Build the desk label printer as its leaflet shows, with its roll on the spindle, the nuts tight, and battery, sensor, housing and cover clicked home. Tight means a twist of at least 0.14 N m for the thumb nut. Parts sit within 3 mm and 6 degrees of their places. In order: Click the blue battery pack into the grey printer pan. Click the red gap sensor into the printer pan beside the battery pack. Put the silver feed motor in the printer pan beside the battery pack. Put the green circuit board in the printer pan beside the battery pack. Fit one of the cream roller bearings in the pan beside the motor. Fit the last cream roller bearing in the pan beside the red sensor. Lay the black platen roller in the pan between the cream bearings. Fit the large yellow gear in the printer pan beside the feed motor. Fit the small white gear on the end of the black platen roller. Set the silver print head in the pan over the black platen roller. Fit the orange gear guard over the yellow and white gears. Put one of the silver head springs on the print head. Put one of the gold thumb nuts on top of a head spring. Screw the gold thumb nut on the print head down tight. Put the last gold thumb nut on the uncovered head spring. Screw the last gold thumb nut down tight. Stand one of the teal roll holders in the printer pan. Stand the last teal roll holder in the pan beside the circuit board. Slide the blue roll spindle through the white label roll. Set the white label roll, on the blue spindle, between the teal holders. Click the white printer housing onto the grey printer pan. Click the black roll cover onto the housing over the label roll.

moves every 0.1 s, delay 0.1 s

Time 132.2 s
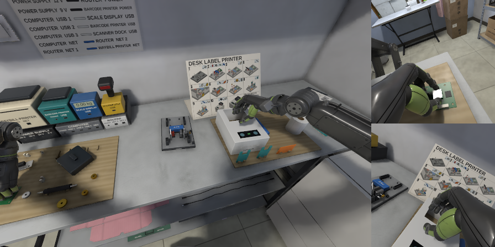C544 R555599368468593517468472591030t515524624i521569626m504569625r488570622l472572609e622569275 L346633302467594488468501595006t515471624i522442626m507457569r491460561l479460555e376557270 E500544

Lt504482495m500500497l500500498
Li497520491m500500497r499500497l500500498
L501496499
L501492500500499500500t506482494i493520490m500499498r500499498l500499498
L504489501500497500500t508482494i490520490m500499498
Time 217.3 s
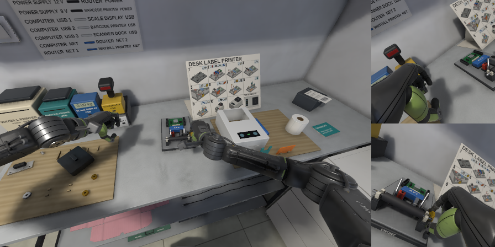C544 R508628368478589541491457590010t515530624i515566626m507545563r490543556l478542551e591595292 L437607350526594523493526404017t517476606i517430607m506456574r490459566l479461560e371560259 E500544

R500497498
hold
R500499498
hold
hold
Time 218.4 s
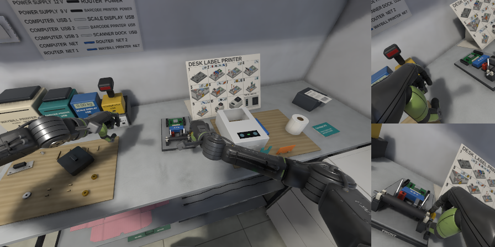C544 R507628368478589541491457590003t515535623i516561624m507545563r490543556l478542551e590595292 L437607350526594523493526404017t517476606i517430607m506456574r490459566l479461560e371560259 E500544

R501499499
Rt502504499
Rt502504499i501495498
Rt501504499i501495499
hold
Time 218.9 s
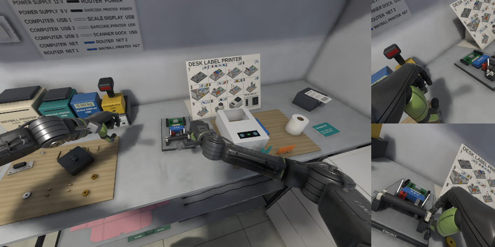C544 R507628368478589541491457590000t515539622i516557624m507545563r490543556l478542551e590595292 L437607350526594523493526404017t517476606i517430607m506456574r490459566l479461560e371560259 E500544

hold
Rt501504499i501494498
R500498499
hold
R500498498t501505499
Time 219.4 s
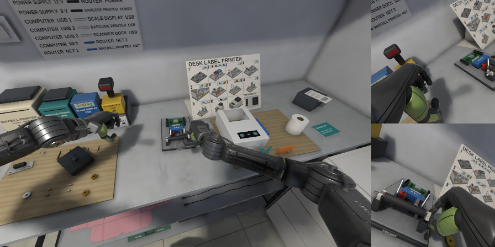C544 R507628368478589541491457590000t515539622i516556624m507545563r490543556l478542551e590595292 L437607350526594523493526404017t517476606i517430607m506456574r490459566l479461560e371560259 E500544

R500498498500500500500
hold
Ri501494498
Rt501503499i501495499
Rt500501500i500498500
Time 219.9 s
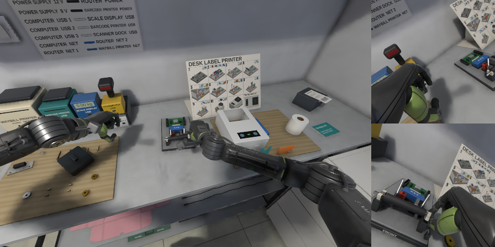C544 R507628367478589541491457590000t515540623i516556624m507545563r490543556l478542551e590595292 L437607350526594523493526404017t517476606i517430607m506456574r490459566l479461560e371560259 E500544

Rt500499500i500501500
R501499499t500498500i500501500
hold
hold
Rt501497500i500504500
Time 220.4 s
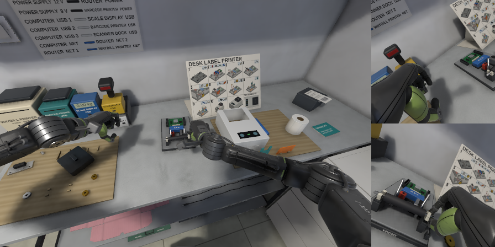C544 R507628367478589541491457590000t514538623i516558624m507545563r490543556l478542551e591595292 L437607350526594523493526404017t517476606i517430607m506456574r490459566l479461560e372560259 E500544

Rt501496500
Ri500505499
Rt500497500
Rt500493501i499505500m500500502r500499502l500499501
Rt501490501i499503501m500499506l500499504
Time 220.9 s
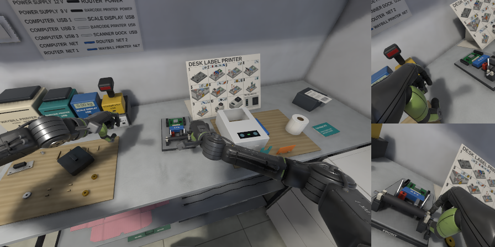C544 R507628368478589541491457590004t514534623i516562623m507545563r490543556l478542551e591595292 L437607350526594523493526404017t517476606i517430607m506456574r490459566l479461560e372560259 E500544

R501500499t501489502i499503502m500498507r500498506l500499503
Rt502491501i500502501m500499507r500499504l501499505
Rt502493501m500500505l500500503
Rt502493501i500501500m500500502r500500502l500500503
Rm499500502r500500502l500500502
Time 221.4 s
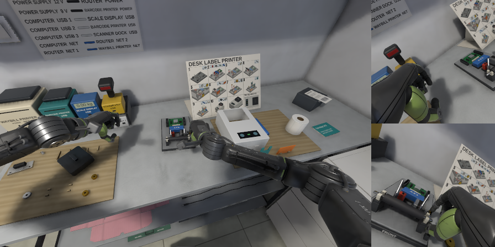C544 R507628368478589541491457590014t515526623i516567625m507543572r490541562l478540556e591595292 L437607350526594523493526404017t517476606i517430607m506456574r490459566l479461560e372560259 E500544

hold
Rr500500502
R501501498t501493502r500500502l500500501
R503500498
R505499498r500500502
R508496499l501499501
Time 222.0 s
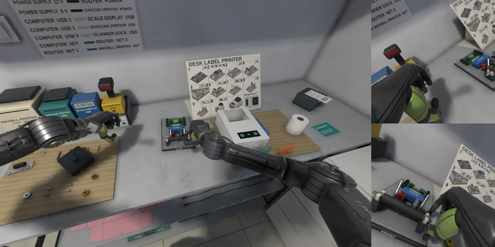C544 R507627368478589541491457590015t515525624i516568625m506543574r490541565l478540559e591595292 L437607350526594523493526404017t517476606i517430607m506456574r490459566l479461560e372560259 E500544

R512490500
R512481500t499497500
R509472500t499502499
R509463500499499500500t499505499e511478506
R512457499498498500500t499504499i499501500e514473506
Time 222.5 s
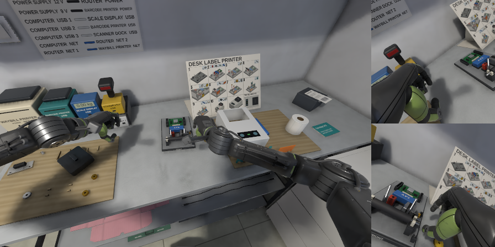C544 R512622368478589541491457590021t516520626i516568625m506543574r490541567l479539560e595591292 L437607350526594523493526404017t517476606i517430607m506456574r490459566l479461560e371560259 E500544

R519455499497496501500e520470501
R527457498496495501500e526469495
R538463497496494501500e532469486
R545474496495493501500e535472478
R551486497495493501500e534478472
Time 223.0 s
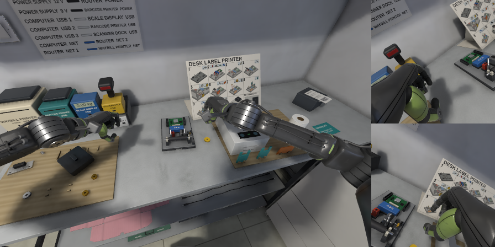C544 R524598367475591534484462591016t515524624i515569625m506543574r490541567l479539560e608575290 L437607350527594523493526404017t517476606i517430607m506456574r490459566l479461560e372560259 E500544

R553497497495493501500e531482469
R552506496494492501500
R549511496494492501500
R537512497495493501500
R523510498497495501500
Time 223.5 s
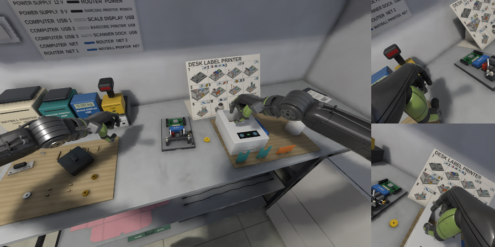C544 R551597365469593521472470591016t515524624i515569625m506543574r490541567l479539560e623566275 L437607350526594523493526404017t517476606i517430607m506456574r490459566l479461560e371561259 E500544

R511506498
R503501499
hold
hold
hold
hold
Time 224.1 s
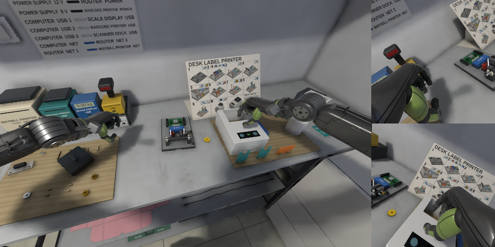C544 R558601365468593517468472591016t515524624i515569625m506543574r490541567l479539560e625565272 L437607350526594523493526404017t517476606i517430607m506456574r490459566l479461560e371561259 E500544

hold
R499500498
R499500498499500500500
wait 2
L506497500500502501500
L512494502499504502500t500504500i499496500
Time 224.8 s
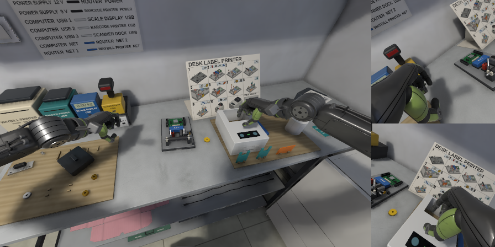C544 R557601365468593516468473591016t515524624i515569625m506543574r490541567l479539560e625565272 L437607350526594523493526404017t517476606i517430607m506456574r490459566l479461560e371561259 E500544

L522492504498506502500
L531490506497508503500
L540490508497509504500
L547489509497510505500
L550490510497511505500
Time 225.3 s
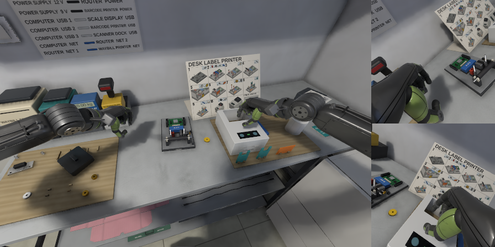C544 R557601365468593516468473591016t515524624i515569625m506543574r490541567l479539560e625565272 L450603353524596516480521404023t517480606i516426607m506456574r490459566l479461560e377561271 E500544

L550492510498510504500e529496541
L550494509498509504500
L550495509498509505500
L550498509499509504500
L550501509499509504500
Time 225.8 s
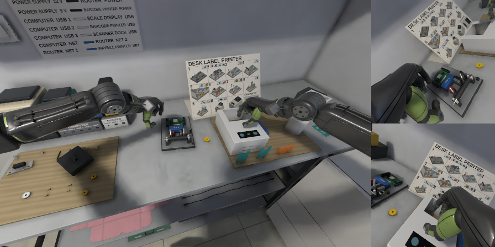C544 R557600365468593516468473591016t515524624i515569625m506543574r490541567l479539560e625565272 L478600359517598507460513409023t517480606i516426607m506456574r490459566l479461560e394559293 E500544

L549505509499509504500e543498528
L548508509499509504500e545497525
L546514509499510504500
L544520508500510505500
L540525507500509504500
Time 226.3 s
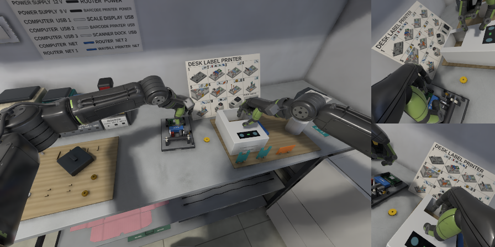C544 R557601365468593516468473591016t515524624i515569625m506543574r490541567l479539560e624565271 L504605364509600501444506418023t517480606i516426607m506456574r490459566l479461560e418559308 E500544

L535530506500508504500
L529535506500508504500
L523538504500507503500
L516535503501505502500
L510530502501504501500e520513499
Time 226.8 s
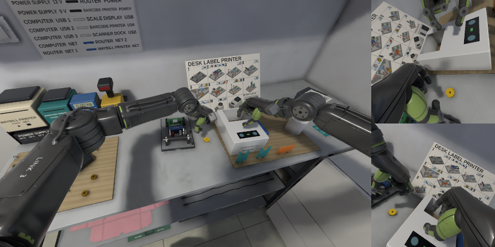C544 R557601364468593516468473591016t515524624i515569625m506543574r490541567l479539560e624565271 L523622368501600499431500428023t517480606i516426607m506456574r490459566l479461560e439567312 E500544

L505520500501503501500
L502511500
L500505499
L499501499
hold
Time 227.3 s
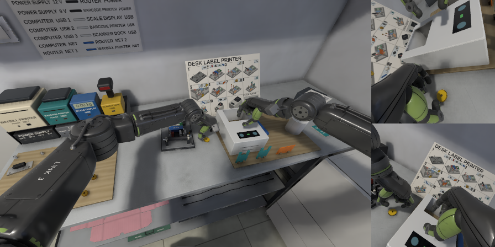C544 R557601364468593516468473591016t515524624i515569625m506543574r490541567l479539560e624565271 L526632369499600500428499431023t517480606i516426607m506456574r490459566l479461560e445572311 E500544

hold
hold
hold
L497498499
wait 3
R499498499 L499503498
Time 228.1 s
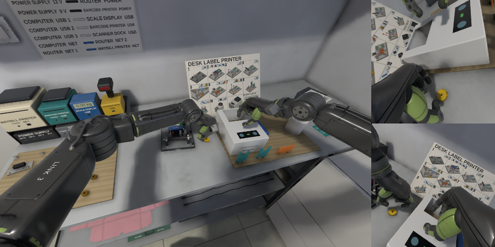C544 R557601364468593516468473591016t515524624i515569625m506543574r490541567l479539560e624565271 L526632369499600500428500431023t517480606i516426607m506456574r490459566l479461560e445572311 E500544

L499509498
L499514498499500500500
L499516498
L500513499500500499500
L499508499
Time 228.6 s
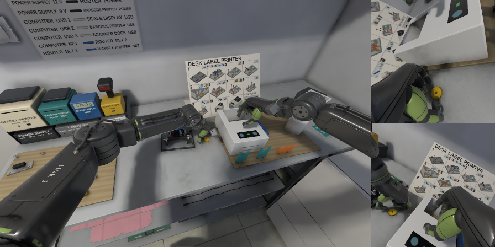C544 R557600365468593516468473591016t515524624i515569625m506543574r490541567l479539560e624565271 L526639368499600499428499431023t517480606i516426607m506456574r490459566l479461560e446575311 E500544

hold
hold
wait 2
L499500499
Lt500495500i500505500
hold
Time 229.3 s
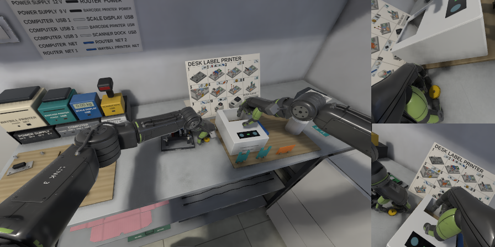C544 R557600365468593516468473591016t515524624i515569625m506543574r490541567l479539560e624565272 L526641368500600500428499431023t517480606i516426607m506456574r490459566l479461560e446577310 E500544

Li501505500
Li501505500
Lt501499500i501505500
Lt500503500i500505500
Lt500504500i500505500
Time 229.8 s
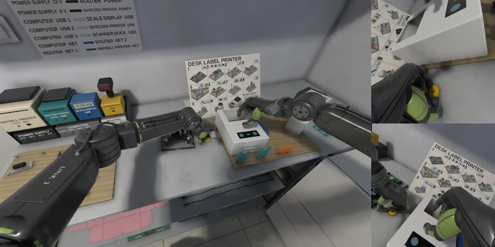C544 R557600365468593516468473591016t515524624i515569625m506543574r490541567l479539560e624565272 L526641368500600500428500431014t517474606i518435608m506456574r490459566l479461560e446577310 E500544

Li500505500
Li501505500
Li501505500
L499499499i501505500
L499500499t500497500i500501499m500500499l500500499
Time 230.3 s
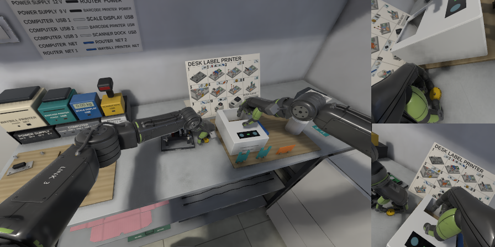C544 R557600365468593516468473591016t515524624i515569625m506543574r490541567l479539560e624565272 L526641368500600500428500431015t517479606i519441608m506457574r490459566l479461560e446577310 E500544

Lt500495499i500502498m500500497r500500497l500500497
hold
L499501499m500500497r500500497
Li501505498m500500497r500500497l501499498
Li501506497m500500497l501499498
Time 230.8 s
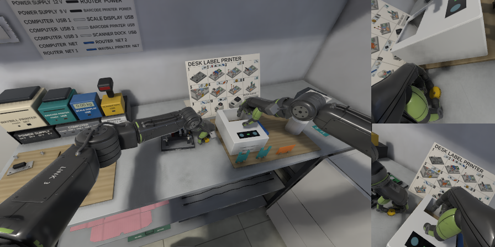C544 R557600365468593516468473591016t515524624i515569625m506543574r490541567l479539560e624565272 L526641369500600500428500431013t517476607i518439608m506456571r490459563l479461557e447577310 E500544

hold
Lm500500497r500500497l500500498
L499500498
L499498498
L499495499m500500497r500499497l500499498
L499491499
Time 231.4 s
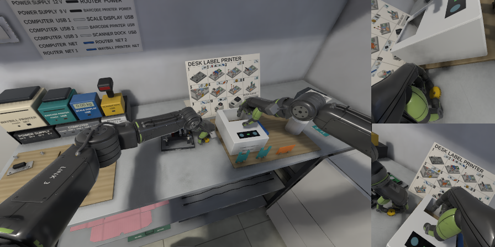C544 R557600365468593516468473591016t515524624i515569625m506543574r490541567l479539560e624565272 L526641368500600500428499431013t517476607i518439608m506456566r490459559l479460554e446577310 E500544

L498484498501500499500
L497475497501501498500m500499498r499499499l500499499
R497496498 L496466496501501496500
R495493497498500502500 L495459495502502495500
R491488496496500505500t500494500i500507500 L492453493503502493500e475482501
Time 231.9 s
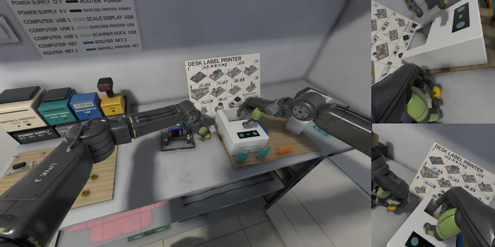C544 R557600364468593516468473591016t515524624i515569625m506543574r490541567l479539560e624565271 L525630368503600501427503432014t517476607i518439608m506456563r490458556l478458551e441573311 E500544

R486484494494500508500 L490450491503503490500e470483499
R479481492492500511500 L487452488504504488500e465489495
R473482489490500513500 L484458485504505487500
R469484487490501515500t500499500 L482465484505506485500
R466489485490501515500 L480475482505507484500
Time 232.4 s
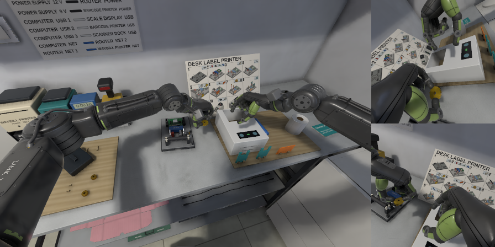C544 R549593361454589506472479594025t515519624i515576625m506543574r490541567l479539560e623564274 L521608363519598507425519436014t517476607i518439608m506455563r490458556l478458551e423566309 E500544

R463494484490501515500 L478485480505507484500
R462498484490502515500e494504508 L478494480504507484500
R463502484490502516500 L479501480504508484500
R464504484491503516500 L480505480504508483500
R466508484491503516500 L481508482504508483500
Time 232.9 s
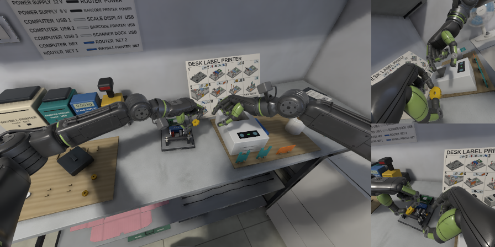C544 R528589352429569490479492597026t515518624i515576625m506543574r490541567l479539560e621567278 L511598352551585511428549450014t517476607i518439608m506455563r490458556l478458551e404574298 E500544

R468510485492503516500 L482509484504508484500
R473512487492503515500 L484508486504508486500
R478512489493503513500 L487507489504508487500
R485510492495503510500 L492506492503506489500
R491507495497502507500 L496504494502504493500
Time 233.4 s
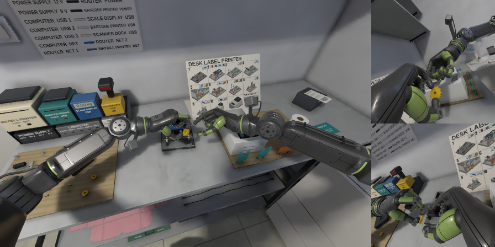C544 R512593345413547486485502599026t515518624i515576625m506543574r490541567l479539560e617576279 L503601345573568508438570463013t517476607i518439608m506455563r490458556l478458551e400596282 E500544

R495504497498501504500 L497501496501503496500
hold
L500500499
hold
hold
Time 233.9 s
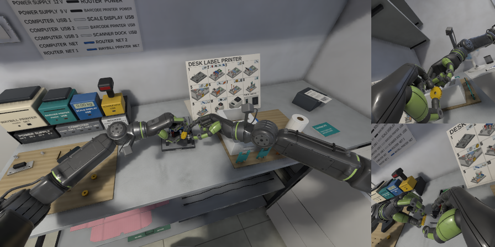C544 R508596344408537486487505599026t515518624i515576625m506543574r490541567l479539560e616579279 L501602343579561505444576468013t517476607i518439608m506455563r490458556l478458551e402602279 E500544

hold
hold
L500499499
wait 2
R497501498501499501500
R494503498502498502500t500504500i500496500 L500499499
R490505498503497504500t500505500r500500499l500500499
R488506497503496505500t500503500
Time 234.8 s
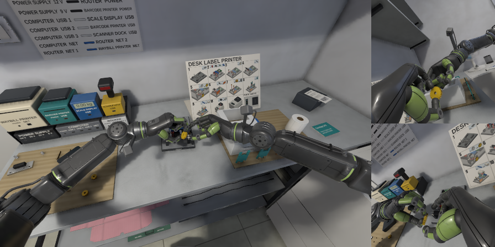C544 R506597344408536485485503599024t515520624i515574625m506543574r490541567l479539560e615580279 L501602343579561505444576468013t517476607i518439608m506455563r490458556l478458551e402602279 E500544

R488505496502497503500t500504499i500496499
R490503497501498501500t500499500i500499500e494502506
R493502498t500504499i500495499
R495500498t501509499i501491499m501500497r500500497l500500498
R497500498t500499500i500501500m500501501r500500501l500500501 Lt499497498i501505498r500499499
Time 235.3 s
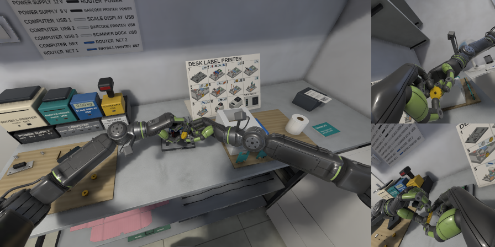C544 R501600343407532482480500598017t515524624i515570625m506543573r490540566l479539559e612583282 L502602343579561505444576468013t517476607i518439608m506455563r490458556l478458551e402602279 E500544

Rl500500501
Rt499493501i499505501m500500502
Rt500497501i500501501m500500501
Rt500504500i500496500
Rt500506500i500494500
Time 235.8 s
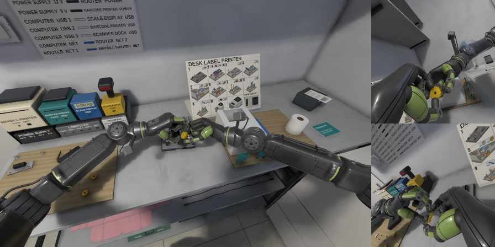C544 R501600342407532482480500598021t515522624i515573626m506543574r490540566l479539560e612583282 L501602343579561505444576468013t517475607i518439609m506455563r490457556l478458551e402602279 E500544

Rt500506500i500494500
Rt500504500i500495500
Rt500504500i500500499
Rt500504500 L500499499
Rt500504499i500493499m500500499r500500499
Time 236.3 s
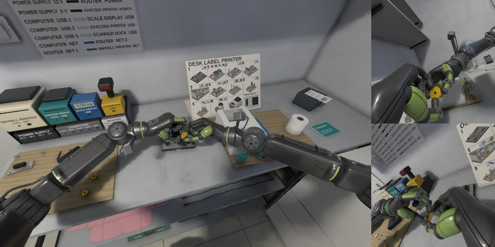C544 R501600343407533482481500598012t515528625i515568625m506544574r490540566l479539560e612583282 L502602343579561505444576468013t517475607i518439609m506455563r490457556l478458551e402602279 E500544

Rt500508498i501487498m500500497r500500497l500500498
Rt501512496i502483496l501500497
Rm500500497r500500497
Rt501513496i502484496m500500497r500500497l501501497
Rm500500497 Lt500499499i501503499
Rm500500497r499500497l500500498 Lt499500500i500501500
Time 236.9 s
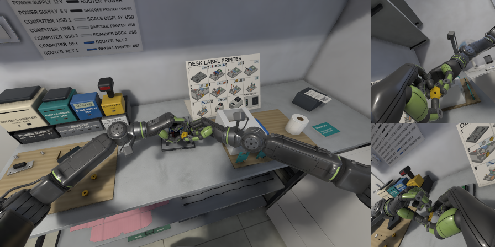C544 R501600343407533482481500598010t515529624i515566626m506544570r491540563l479539556e612583282 L502602343579561505444576468013t517475607i518439609m506455563r490457556l478458551e402602279 E500544

Rm500500497r499500497l500500498 Lt500502500i500498500
Lt499505501i499495500
Rt501514496m500500497r500501497l500501498 Lt499508500i498486499m500501503r500501502l500501501
Lt500504499i499489499m500501506r501503503l501502505
Rm500500497l500501498 Lt500500499i499493499m500500507r500502506l500501503
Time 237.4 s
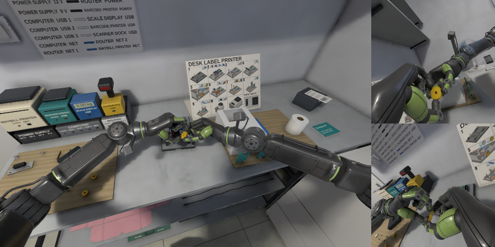C544 R501600342407533482480500598010t515529624i515565626m506544566r490540559l479540553e612583282 L501602343579561505444576468021t516480607i517433609m506456563r490457556l478458551e402602279 E500544

Lm500500506r500501504l501501505
Rm500501498r500501499l500501499 L499498499m500500506l501501504
L497496499r500499504
L493493498l500501502
Rr500501499 L490489498r500500502
